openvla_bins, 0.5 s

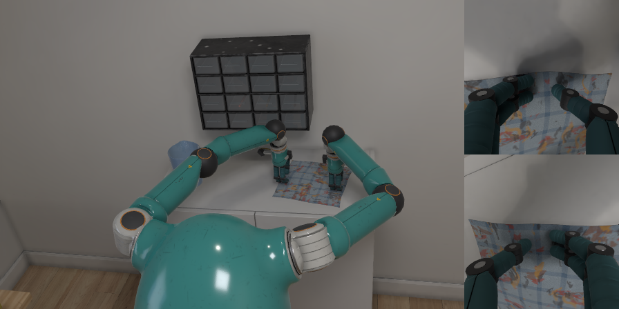R 378 99 1813, 22 68 70, -35 73 -59, 22, tips 0 -22 146, 12 18 146, -12 18 146. L 196 76 1890, 21 68 70, 35 -72 59, 23, tips 0 22 145, 12 -18 146, -12 -18 146. Camera 1921, -12 -84 -54

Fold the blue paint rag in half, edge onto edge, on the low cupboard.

118 137 122 88 102 127 56 128 128 128 128 130 128 128 131 129 111 147 106 90 102 126 55 128 128 128 128 127 129 128 128 129
